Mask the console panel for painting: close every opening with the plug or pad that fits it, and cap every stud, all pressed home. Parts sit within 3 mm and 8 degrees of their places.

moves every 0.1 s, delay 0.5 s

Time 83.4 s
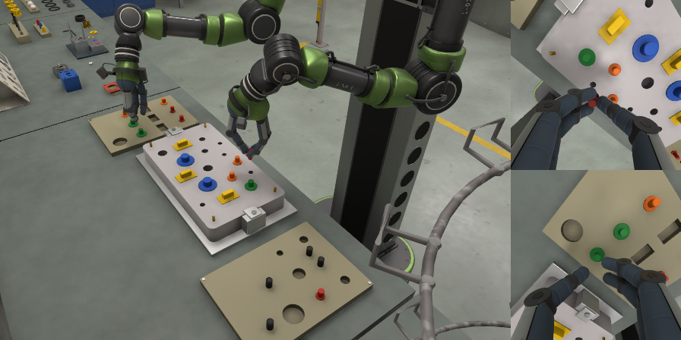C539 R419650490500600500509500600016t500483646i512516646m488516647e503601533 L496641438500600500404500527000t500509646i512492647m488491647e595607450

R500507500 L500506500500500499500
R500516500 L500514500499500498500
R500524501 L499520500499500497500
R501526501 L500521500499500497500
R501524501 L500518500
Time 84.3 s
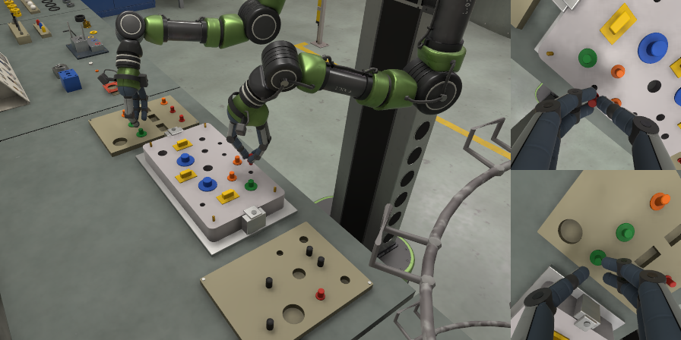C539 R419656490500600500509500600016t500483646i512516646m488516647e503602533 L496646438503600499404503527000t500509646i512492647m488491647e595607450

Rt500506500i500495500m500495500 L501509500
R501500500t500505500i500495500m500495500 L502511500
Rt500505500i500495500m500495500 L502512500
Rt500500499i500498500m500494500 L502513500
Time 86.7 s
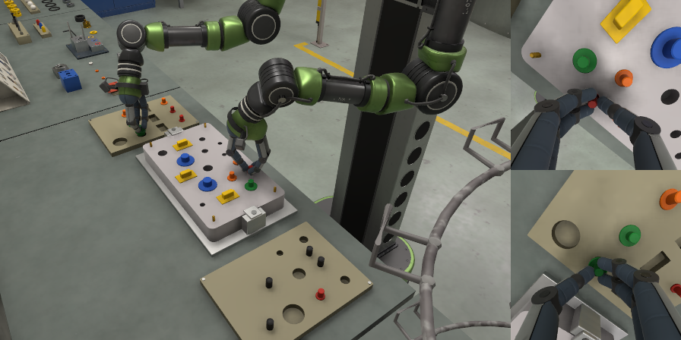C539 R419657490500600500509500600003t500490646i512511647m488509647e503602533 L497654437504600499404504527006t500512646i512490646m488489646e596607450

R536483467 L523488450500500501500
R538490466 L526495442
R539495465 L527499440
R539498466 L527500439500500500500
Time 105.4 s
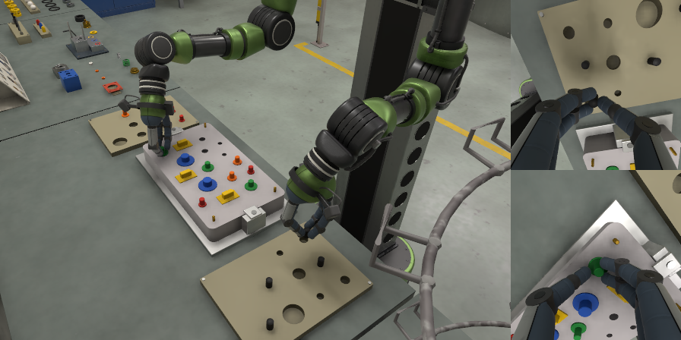C539 R441652455500600502509498600014t500484645i512515646m488515646e511603524 L523646386500600499404500472002t500510645i512492647m488490646e598607453

R492496550 L449499544500509501500
R492498552500502500500 L449499544500509501500
R491500553 L450499544501508501500
R491500552500502500500 L450499544501508501500
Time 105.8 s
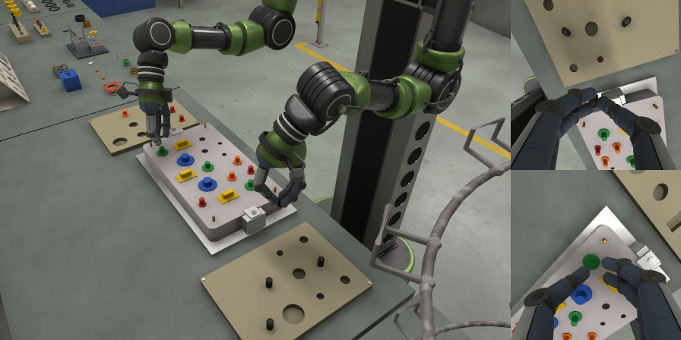C539 R440645461500600502510498599016t500483645i512516647m488516646e512603527 L508639399501600500402501482002t500510645i512492647m488490646e593607449

R491500552 L450500544501508501500
R492500552500502500500 L449500543500509501500
R492500552 L450500543500509500500
R492500552500502500500 L450499544500509500500
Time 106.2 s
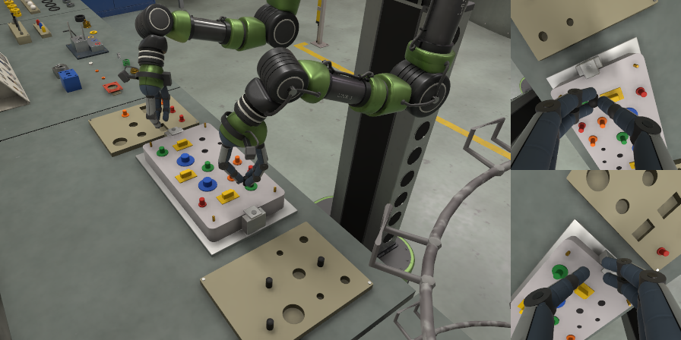C539 R437644478500600501512499599016t500483645i512516647m488516646e516605533 L490638414501600499400500492002t500510645i512492647m488490646e585606446

R491499552 L450499544501509501500
R492499552 L450499543501509501500
R492499552500501500500 L450499543501509501500
R492500551500502500500 L450499543500509501500
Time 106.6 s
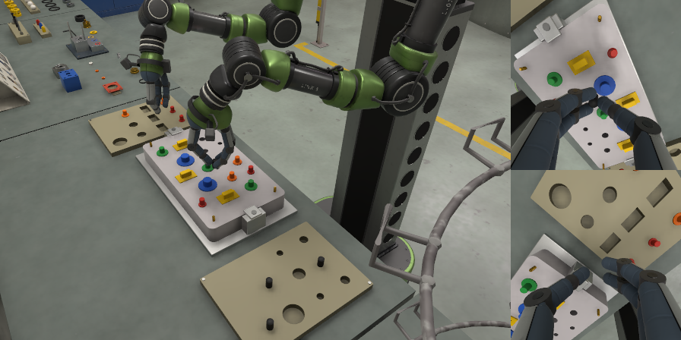C539 R435644493500600501514499599016t500483645i512516647m488516646e518605536 L475639427500600500400500501002t500510645i512492647m488490646e576605445

R492501550 L450499542500508501500
R493505545 L453499540500508501500
R494508538500501500500 L457498537500508501500
R496512527 L465498531500507501500
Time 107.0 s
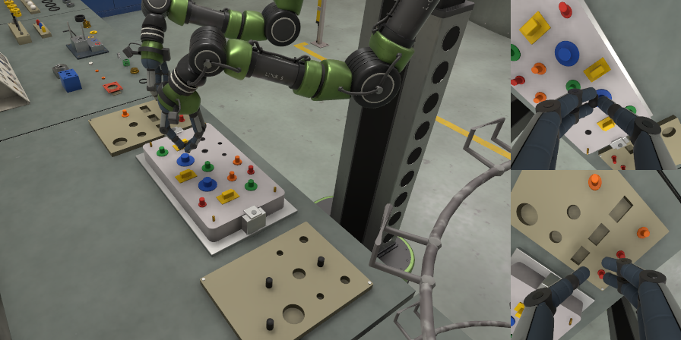C539 R431644511500600500515500599016t500483645i512516647m488516646e518606539 L458639441501600500401501511002t500510645i512492647m488490646e561601447

R498513517501501500500 L474498523
R500510508 L485499514501502501500
L494499506501501501500
hold
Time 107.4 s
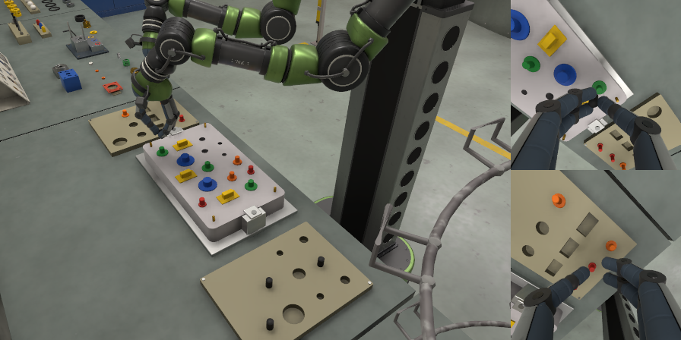C539 R428646529500600499517501599016t500483645i512516647m488516646e517605543 L439639457501600499403501522002t500510645i512492647m488490646e542591452

hold
hold
hold
hold
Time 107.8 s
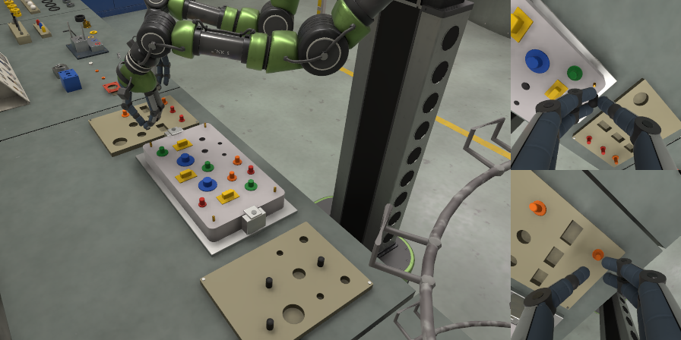C539 R427650534500600500518500598016t500483645i512516647m488516646e516605543 L432639464500600500404501526002t500510645i512492647m488490646e535585454

R502499499 L503499499
hold
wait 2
R501499499
hold
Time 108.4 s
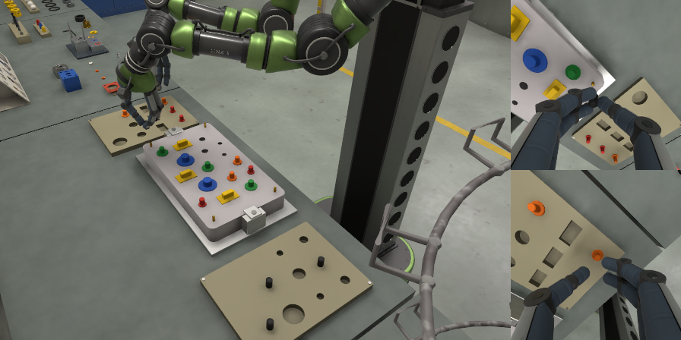C539 R427650534500600500518500598016t500483645i512516647m488516646e516605543 L432639464500600500404500527002t500510645i512492647m488490646e535586454

hold
R501507500 L502505499
R501515500 L502512498
R501523500 L502518498
R501525500 L502519499
R501524500 L502517499
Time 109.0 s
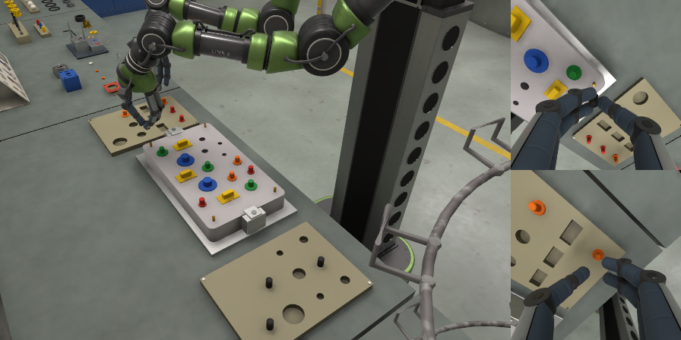C539 R428650533500600500518500598016t500483645i512516647m488516646e516605543 L432639464500600500404500527002t500510645i512492647m488490646e536586454

R501520500 L502515500
R502514500 L502511500
R501508500t500504500i500496500m500496500 L501508500
Rt500505500i500495500 L501505500
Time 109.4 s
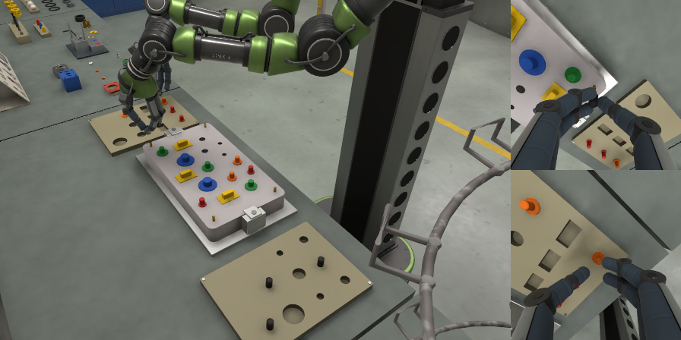C539 R427656533500600500518500598016t500483645i512516647m488516646e517605543 L432644463500600500404500527002t500510645i512492647m488490646e536586453

R501501500t500505500i500495500m500495500 L501504499
Rt500505500i500495500m500495500 L501504499
Rt500505500i500495500m500495500 L501503499
Rt500505500i500495500m500495500 L502502500
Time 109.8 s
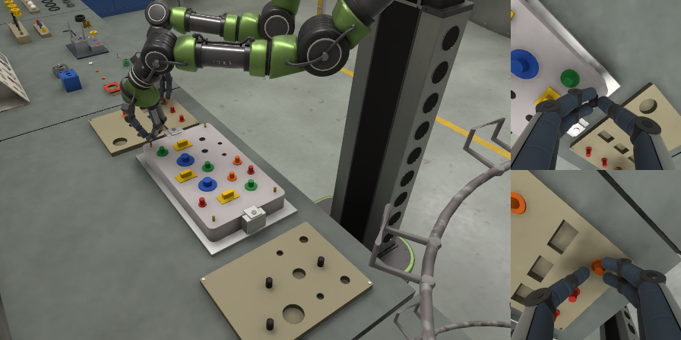C539 R428662533500600500518500598016t500483645i512516647m488516646e517606543 L432648463500600500404500526002t500510645i512492647m488490646e536586453

Rt500501500i500499500m500499500
Rt500503498i500498499m500498499
hold
Rt500505498i500496498m500496498
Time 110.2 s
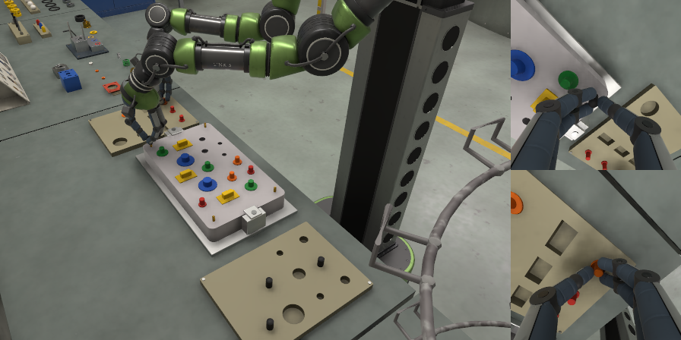C539 R427663533500600500518500598003t500490646i512510647m488510647e517606543 L432650463500600500404500527002t500510645i512492647m488490646e536586453

hold
hold
L501502500t500493497i500506497m500505499
L501505500t500492496i500507497
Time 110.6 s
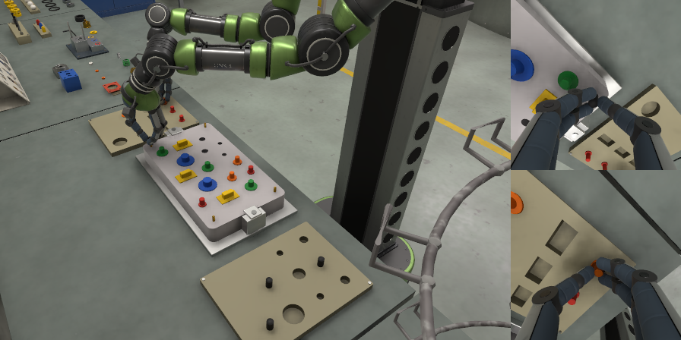C539 R427663533500600500518500598002t500491645i512509647m488510647e517606543 L432650463500600500404500527002t500510645i512492647m488490646e536586453

L501508500m500506498
L501509500i500505498m500507497
L502510500t500494498
L503510499
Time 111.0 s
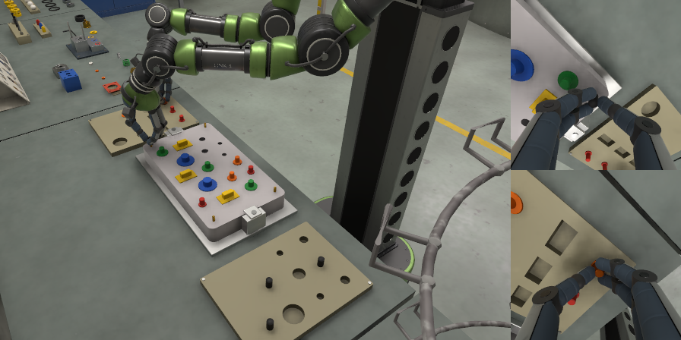C539 R427663533500600500518500598000t500491645i512508646m488509647e517606543 L432651463500600500404500527002t500510645i512492647m488490646e536586454

L503510499
L503510499
hold
L504506499
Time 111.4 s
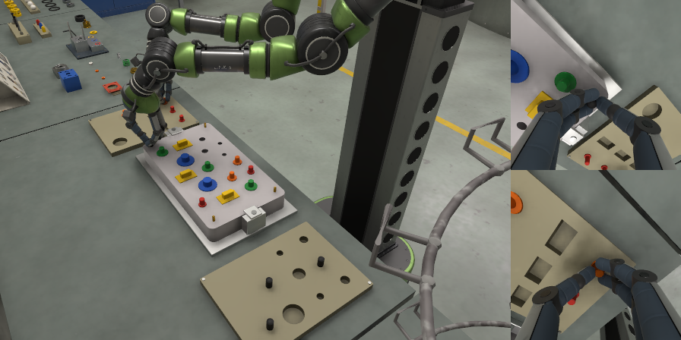C539 R428663534500600500518500598000t500491645i512508646m488509647e517606543 L432653463500600500404500527000t500508644i512496645m488490646e535585454

hold
hold
R501495500 L503502499
R501490500 L502500500t500499500i500498501m500501500
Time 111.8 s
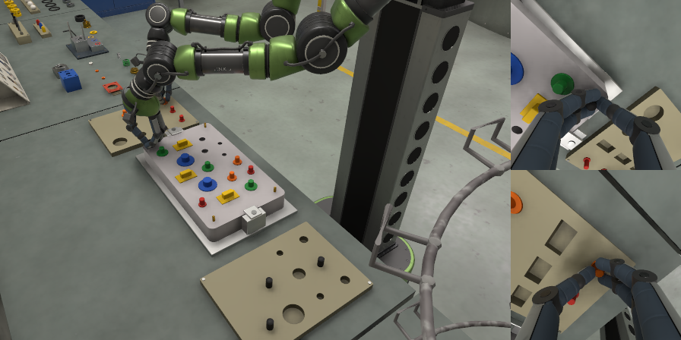C539 R428663534500600500518500598000t500491645i512508646m488509647e517605543 L432655463499600500404499527000t500507644i512498644m488493645e534585454

R501484500 L502498500t500505501i500492502m500496501
R502479499 L502497500t500509501i500488502m500492501
R503473497 L502491500t500509501i500487502m500492501
R505468494 L504484498i500486502m500492501
R508465488500499500500 L512475492t500502500i500487502m500494501
R512466481 L521472484t500502500
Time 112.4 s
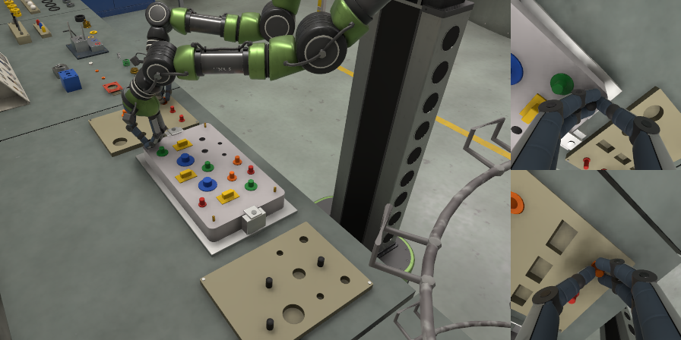C539 R427662534500600500518500598000t500491645i512508646m488509647e517606543 L432654463500600500404500527000t500507644i512497644m488493645e534585454

R516471473 L534478473t500501500i500499500m500499500
R518477468500499500500 L543487464i500502500
R520483464 L550494458i500503500m500501500
R521488463499498500500 L552497456
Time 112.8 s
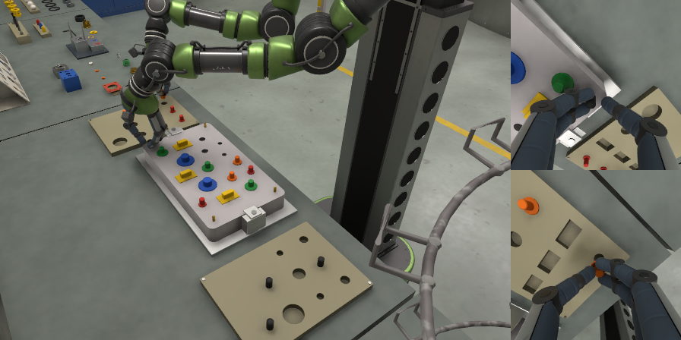C539 R428654533500600500518500598000t500491645i512508646m488509647e517606543 L432652463500600500404500527014t500516645i512487646m488485646e535585454

R522493462 L553499456
R522496462 L553500457
R522498462500499500500 L553500456
R523499462 L553500456
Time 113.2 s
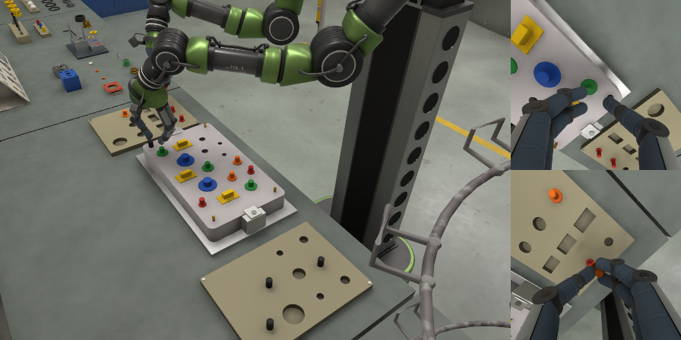C539 R433643524500600501517500599000t500491645i512508646m488509647e521606541 L443645454499600500404499526019t500518645i512481647m488482647e549595449

R522499461500499500500 L553500456
R522499461499499500500 L552500457
R522500461499498500500 L552500457
R522500462 L552499457
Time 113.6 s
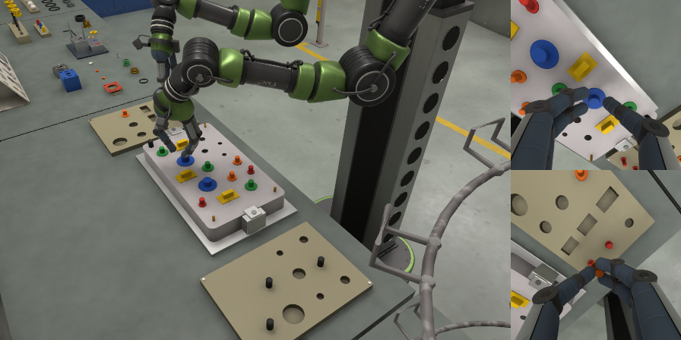C539 R440640511500600500515500599000t500491645i512508646m488509647e526607540 L460644439499600500404499527018t500518645i512483647m488483647e564602445

R522500462 L552499457
R522499462500499500500 L552499456
R522499462 L552500456
R522499462499499500500 L552500456
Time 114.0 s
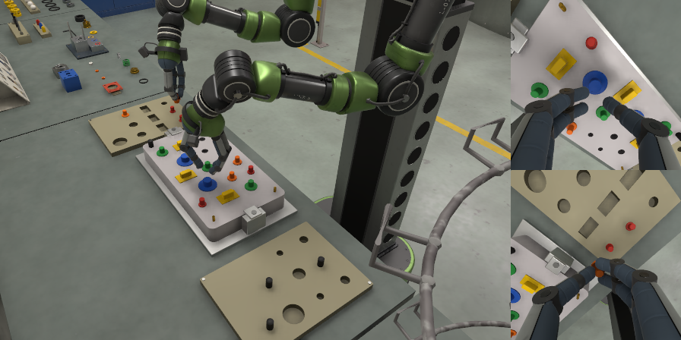C539 R446640499500600501514499599000t500491645i512508646m488509647e528607540 L475644426499600500404499527018t500518645i512483647m488483647e574605444

R522499462499499500500 L552500457
R522499462499498500500 L552500457
R521500463 L552500458
R520500465 L552500458
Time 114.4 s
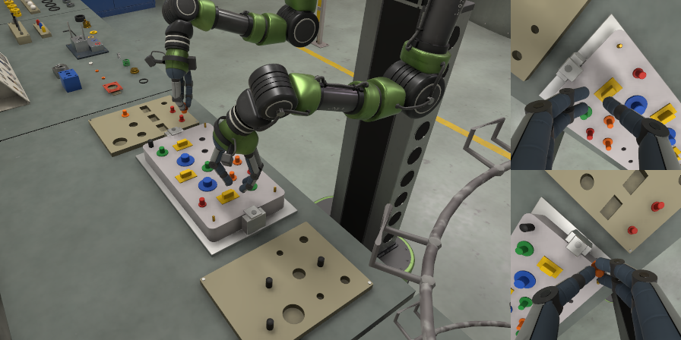C539 R453641486500600500513500599000t500491645i512508646m488509647e530607540 L493644411499600500404499527018t500518645i512483647m488483647e585606445

R518499469 L549502459
R516499473499499500500 L545505463
R513499479 L534510472
R509500484 L523513482
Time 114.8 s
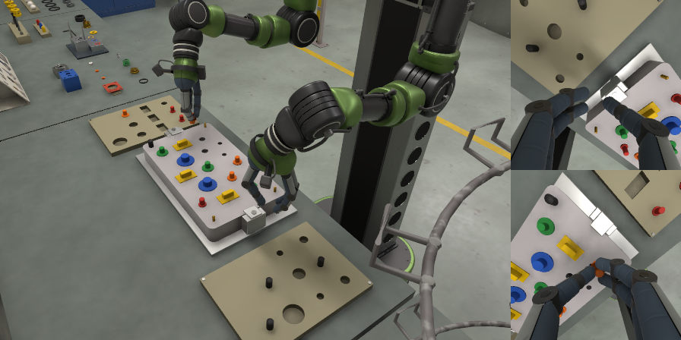C539 R460640473500600500511500599000t500491645i512508646m488509647e530607539 L510644396499600500404499527018t500518645i512483647m488483647e591607446

R505499491 L512511491
L506506496
hold
hold
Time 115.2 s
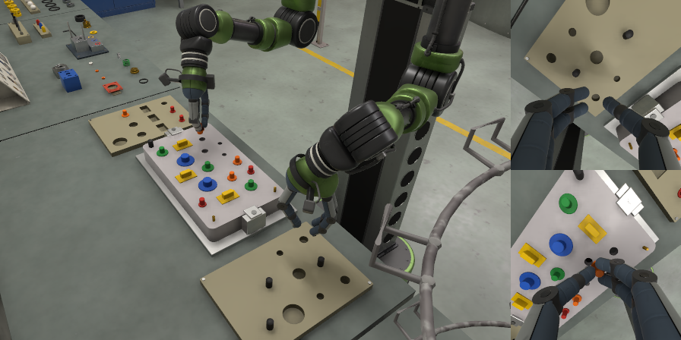C539 R467640460500600500510500600000t500491645i512508646m488509647e528607536 L528646380499600501404499526018t500518645i512483647m488483647e592607446

R501500501
hold
hold
hold
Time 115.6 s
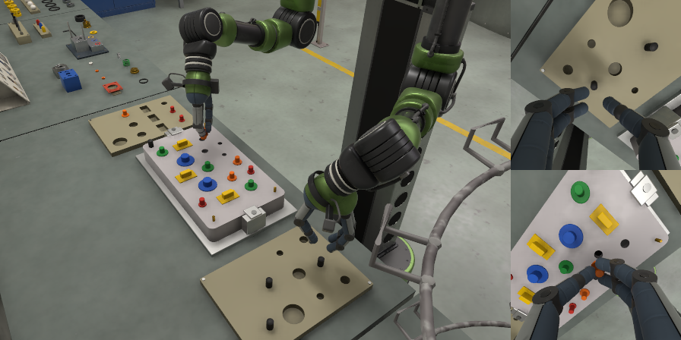C539 R468640457500600500510500600000t500491645i512508646m488509647e527607535 L532649376500600500404500527018t500518645i512483647m488483647e592607445

R500500502 L500499502
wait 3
R500507501501500500500 L500508501
R500514500503500500500 L499516501
R500520500 L500524501
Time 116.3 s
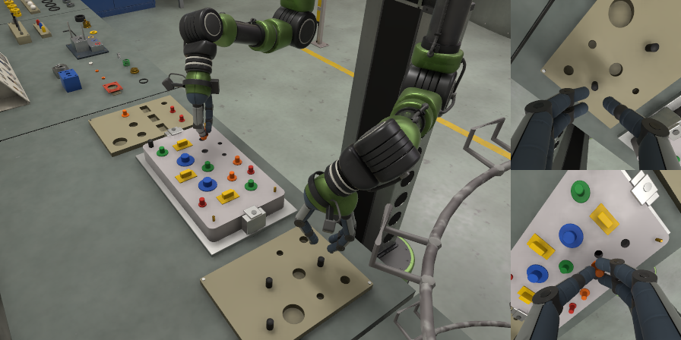C539 R468641457500600500509500600000t500491645i512508646m488509647e528607536 L532649376500600500404500527018t500518645i512483647m488483647e592607445

R501521500503500500500 L500526500
R501518501 L500524501
R501515501 L500520501
R500511501 L500513501
R500509501500500500500 L501509501t500496500i500505500m500504500
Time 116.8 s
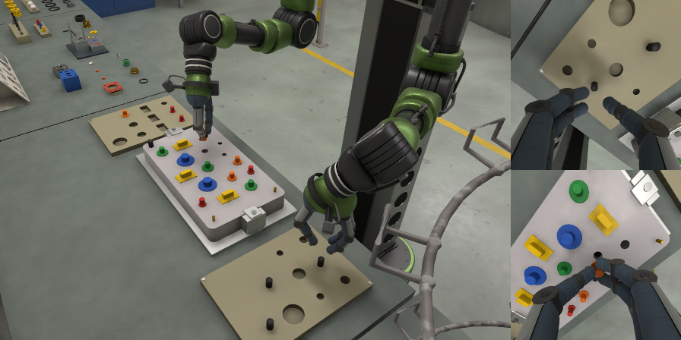C539 R468644457500600502509498600000t500491645i512508646m488509647e527607535 L532652377500600500404500526018t500518645i512483647m488483647e593607446

R500508502 Lt500495500m500505500
R500509502 Li500505500m500505500
R501510502 Lt500495500i500506500m500506500
R501512502 Lt500495500i500505500m500505500
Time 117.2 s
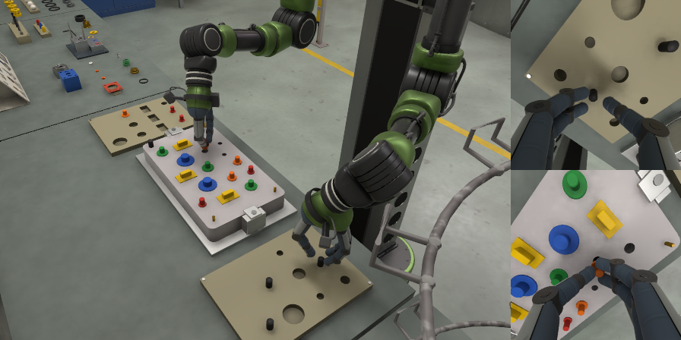C539 R468649457500600504509496599000t500491645i512508646m488509647e528607535 L532660376500600500404500526018t500518645i512483647m488483647e593607446

R501513502 Lt500495500i500506500m500506500
R501514502 Lt500499499i500502499m500501499
Lt500497498i500504498m500503498
Li500503498
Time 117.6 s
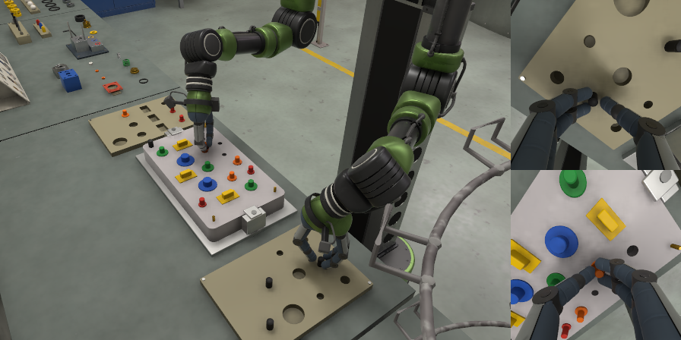C539 R468652457500600504509496599000t500491645i512508646m488509646e528607536 L532662376500600500404500527009t500513645i512488647m488488647e593607446

Lm500502499
hold
hold
hold
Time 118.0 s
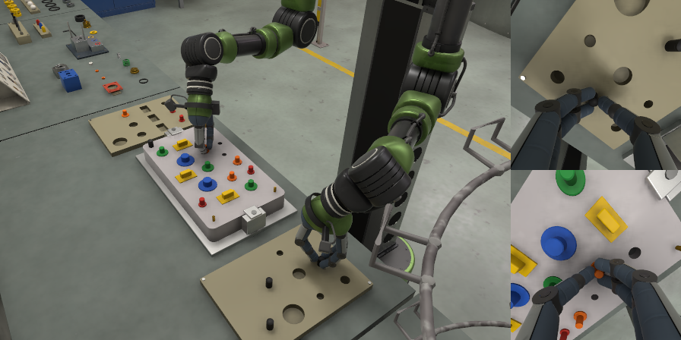C539 R468654457500600504509497599000t500491645i512507645m488508645e528607536 L532662377500600500404500527004t500511646i512491647m488491647e593607446

L499500500
hold
hold
hold
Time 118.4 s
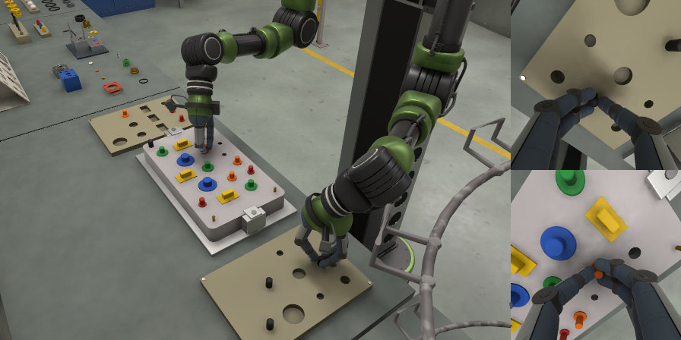C539 R468654457500600504509496599000t500491645i512507645m488508645e528607536 L532662377500600500404500527003t500511645i512491647m488491646e593607446

R501504502m500498501 L499492500
R501500502t500501499i500501501m500500501 L499483500
R501499502t500496500i500505501m500504501 L498468502500501500500
R501497502t500493500i500508501m500507501 L496458507500502500500
R501493502t500493500i500509501m500508501 L490451519500504500500
R500486502i500508501m500507501 L483452532500504500500
R496480505t500498500i500503500m500503500 L475462544500505500500
R490476509 L469474552500505500500
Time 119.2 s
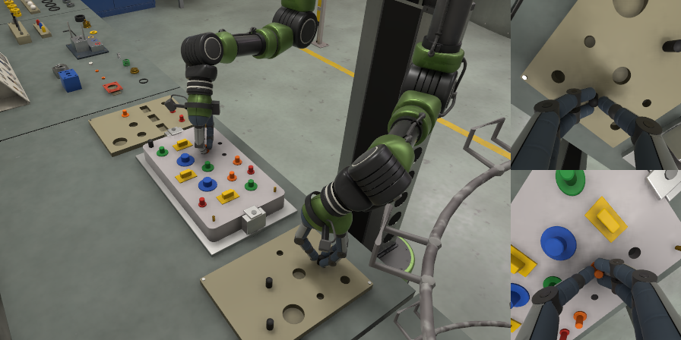C539 R468654457500600504509496599000t500490645i512507645m488508646e528607536 L532659376500600500404500526003t500511645i512491647m488491646e593607446

R479479518 L466486556500505500500
R469485527 L465493558501505500500
R462492534 L465498559501505500500
R459496537499500500500 L465500560501505500500
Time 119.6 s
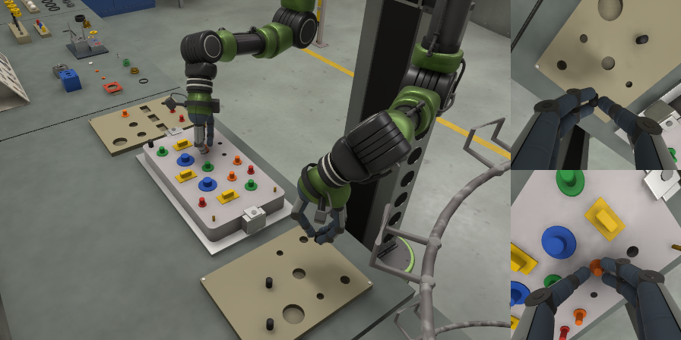C539 R468651458500600504509496599016t500483645i512516647m488516647e528607536 L528643383500600500405500530003t500511645i512491647m488491646e593607447

R458498537 L465500559500505501500
R457499537 L464500559500505501500
R457500537 L465500559501505501500
R457500537 L464500559501505501500
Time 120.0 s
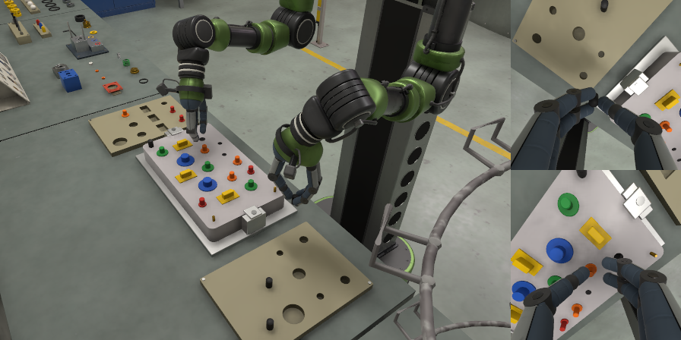C539 R461645464500600504510496599016t500483645i512516646m488516646e525606535 L516638401501600499407501536003t500511645i512491647m488491646e595607450

R458500537500500500500 L465500559501505501500
R458499537499500500500 L465499559501505501500
R458499537 L465499559501505501500
R458499537 L465499559500505501500
